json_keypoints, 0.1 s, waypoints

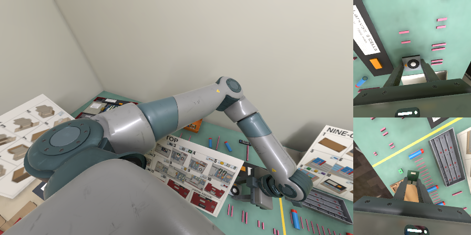R 403 -413 93, 0 0 -100, 95 -31 0, 32. L 378 -94 16, -8 26 -96, -95 -30 0, 59. Base. Head 40 49. Camera 115 47 658, 50 43 -75, 64 -76 0
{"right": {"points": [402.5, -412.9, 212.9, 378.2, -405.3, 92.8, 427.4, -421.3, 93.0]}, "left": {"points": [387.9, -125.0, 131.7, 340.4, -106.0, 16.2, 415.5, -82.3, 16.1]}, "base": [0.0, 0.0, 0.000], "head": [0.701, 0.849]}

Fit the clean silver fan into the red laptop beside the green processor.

{"right": {"points": [402.2, -414.2, 212.2, 393.0, -410.7, 92.2, 412.4, -416.7, 92.2]}, "left": {"points": [388.8, -126.4, 139.5, 345.4, -104.8, 24.5, 411.1, -84.1, 24.2]}, "base": [0.0, -0.1, -0.001], "head": [0.696, 0.848]}
